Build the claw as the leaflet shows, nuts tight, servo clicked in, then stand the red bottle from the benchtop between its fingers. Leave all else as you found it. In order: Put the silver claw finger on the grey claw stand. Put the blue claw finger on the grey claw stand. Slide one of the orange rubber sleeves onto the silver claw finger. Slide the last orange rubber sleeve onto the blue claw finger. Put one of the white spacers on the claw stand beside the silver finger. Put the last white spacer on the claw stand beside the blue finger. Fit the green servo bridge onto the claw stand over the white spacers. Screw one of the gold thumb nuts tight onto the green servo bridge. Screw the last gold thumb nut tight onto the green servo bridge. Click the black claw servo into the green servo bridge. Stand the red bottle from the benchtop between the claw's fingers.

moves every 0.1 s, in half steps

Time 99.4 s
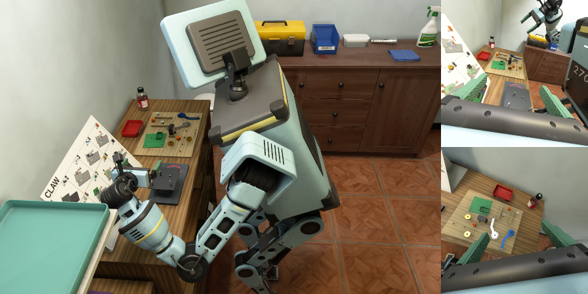C540 R448683604435576508467463587110e529689639 L421700474515527595599500485110e465739400

hold
B495500501
B483498502
B468497504
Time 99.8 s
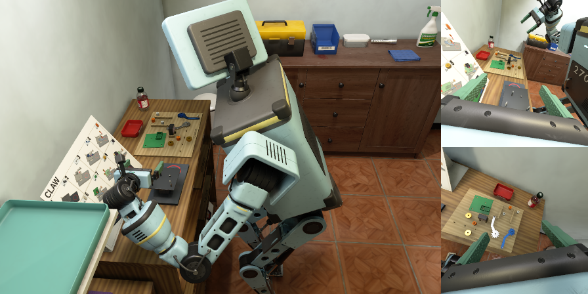C540 R451683603436576507466463586110e532689639 L424700473515527595599499485110e468739400

B455496505
B447495506
B447494506
B453495506
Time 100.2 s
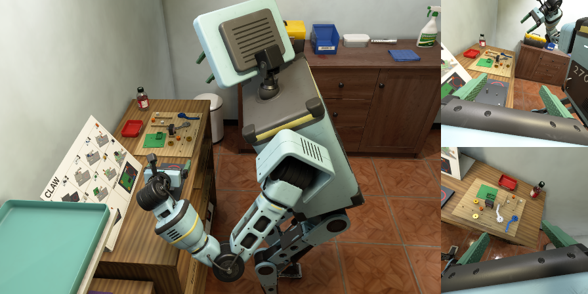C540 R473683603435576506465463586110e551689640 L449699472513527596599500487110e491739399

B465497505
B480498503
hold
hold
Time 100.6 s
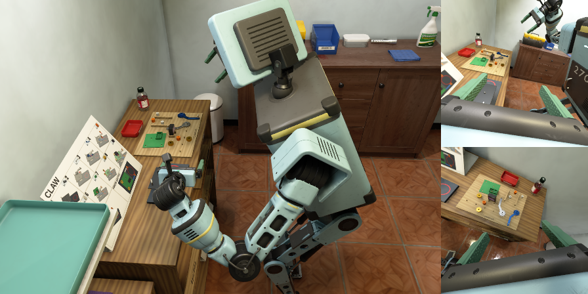C540 R480683602435576506464463586110e560689640 L457699472512527596599500488110e502739399

hold
hold
hold
hold
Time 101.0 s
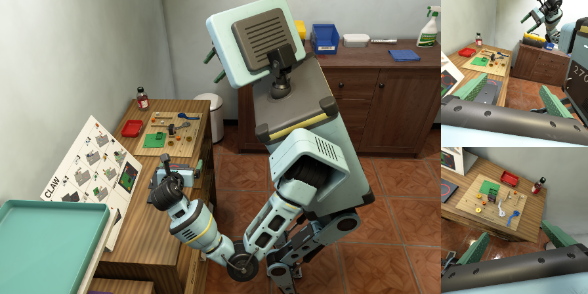C540 R479683602435576506464463586110e559689640 L456699472512527596599500488110e502739399

hold
L511502496
L527504491
L551506484
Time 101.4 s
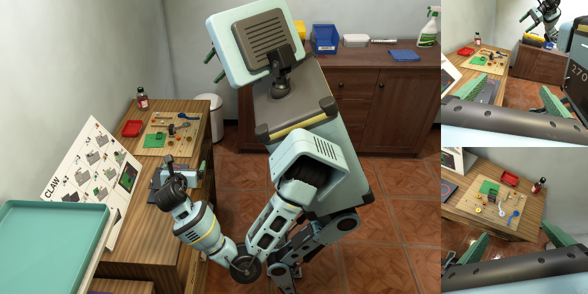C540 R479683603435576506464463586110e559689640 L460700471512527596599500488110e504740398

L570510476
L586516468
L592526463e590528469
L589540461e602530476
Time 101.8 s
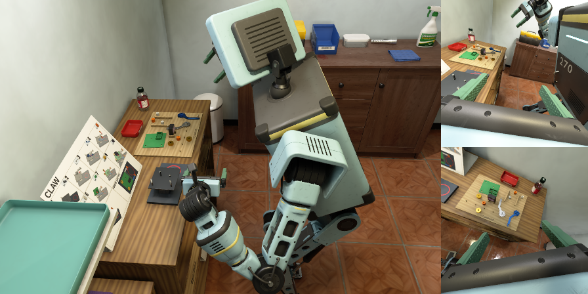C540 R479683602435576506464463586110e559689640 L476704464511527596599500488110e520745391

L582552460e613528482
L570564459
L559576457
L552582457
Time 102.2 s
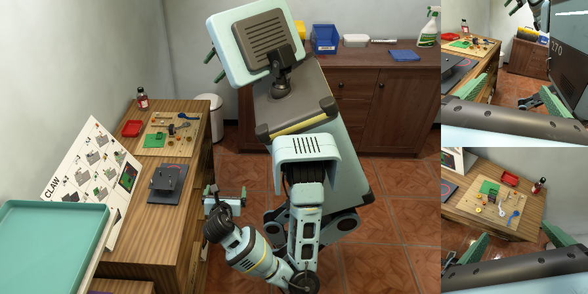C540 R479683603435576506464463586110e559689640 L492717455511526596599500488110e545750389

L549586457
L546586457
L545586459498500499500e596478494
L546586457e587470489
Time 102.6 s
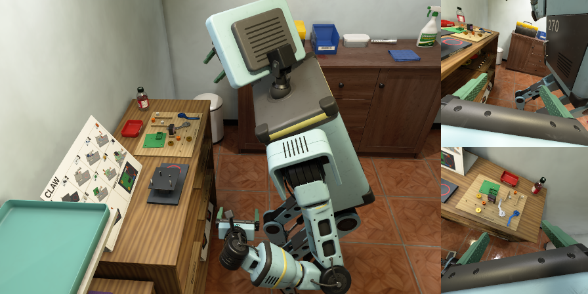C540 R479683603435576506464463586110e559689640 L503738445511526596599500488110e568748390

L546584457e577464486
L546584457e565462485
L546584457e555468492
L546584457e544466483
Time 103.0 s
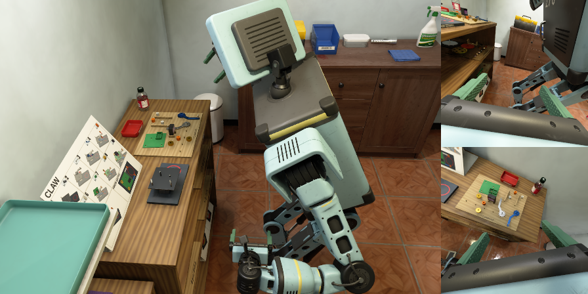C540 R479683602435576506464463586110e559689640 L513757436511526596599500488110e583741388

L546584460e534470486
L544578460
L537568466e513484493
L527550475e504478478
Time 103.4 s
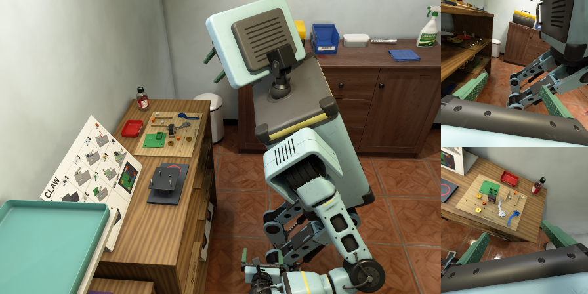C540 R479683603435576506464463586110e559689640 L522773428511527596599500488110e589736386

L517530485e501484483
L508514493
hold
hold
hold
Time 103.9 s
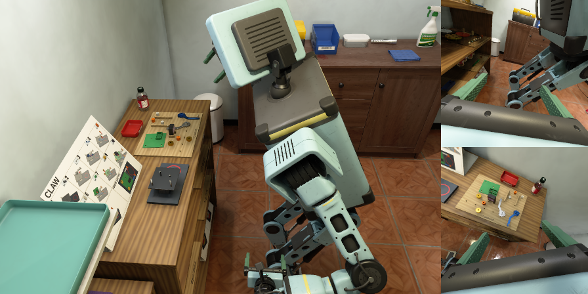C540 R479683602435576506464463586110e559689640 L523776426511527596599500488110e590734384

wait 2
E508503
E532510
E564521
E593530
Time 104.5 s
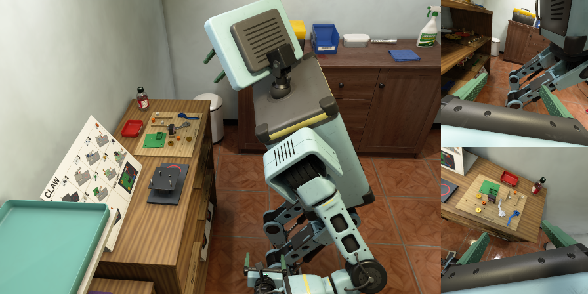C540 R479683603435576506464463586110e559689640 L523775426512527596599500488110e590734384

E606534
E599532
E573523
hold
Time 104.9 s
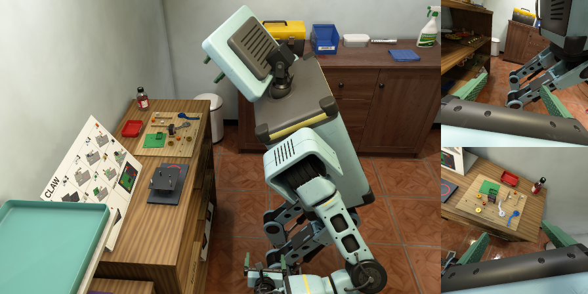C540 R479683603435576506464463586110e559689640 L523775426511527596599500488110e590734384

hold
hold
hold
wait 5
R497502499
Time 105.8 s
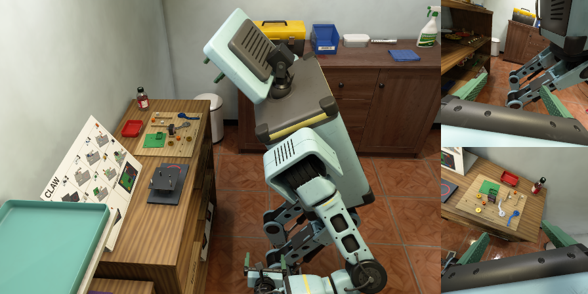C540 R479683603435576506464463586110e559689640 L523775426511527596599500488110e590734384

R497502497497498499500
R496502495497496499500
R494504494497496499500
R493506492497496499500e492506501
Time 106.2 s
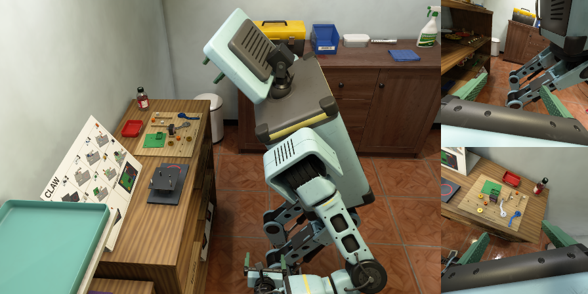C540 R478684602436577503462464585110e559689640 L523775426511527596599500488110e590734384

R491504492496494499500e491506499
R491504490496494499500e494504500
R490506489495494497500e492502501
R490508489495492497500e489506499
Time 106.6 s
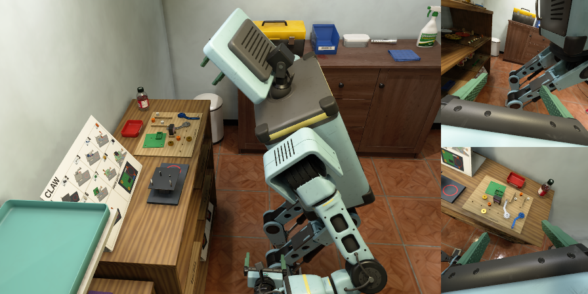C540 R476685599437577498458468585110e557690640 L523775426512527596599499488110e590734384

R487508487493492498500e489508499
R487510485493492498500e489508499
R486508483493490498500e489502499
R484508482493490498500e487504500
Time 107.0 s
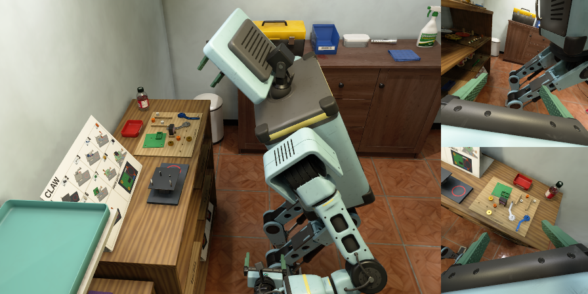C540 R473687596438578490452473583110e555691640 L523775426512527596599500488110e590734384

R484510482491490499500e487506498
R483508480491488499500e487502498
R482510478491488497500e487502500
R482508478491490497500e483502499
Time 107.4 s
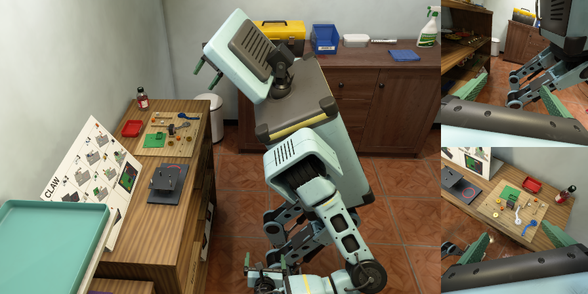C540 R469689592441578480444479580110e552691640 L523775426512527596599500488110e590734384

R482510478491488499500e482504497
R482510476491488499500e485502499
R480510477491488497500e483500499
R480510477491488497500e480502498
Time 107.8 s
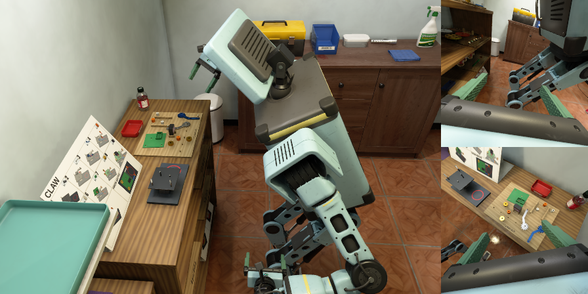C540 R466690588444578471438484577110e548691640 L523775426511527596599500488110e590734384

R480510477491490499500e482500497
R481508475491490499500e485498499
R482510476491488499500e482498497
R480510477491490499500
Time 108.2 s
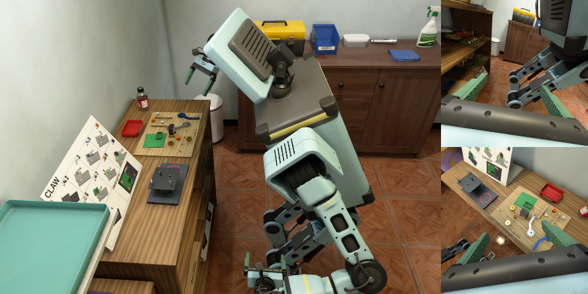C540 R461693582449576460430491571110e545691640 L523776426512527596599500488110e590734384

R478510478491490499500e480496498
R479508480491490499500e485490499
R479510482493492498500e485490499
R479510482493494498500e485490499
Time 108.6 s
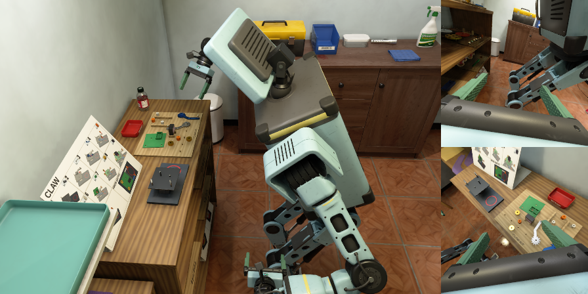C540 R457695578453574453426496567110e541689639 L523775426511527596599500488110e590734384

R478512484493494498500e485490499
R479512486493494498500e485488499
R479512488493494498500e487488500
R480510490494496500500e489486499
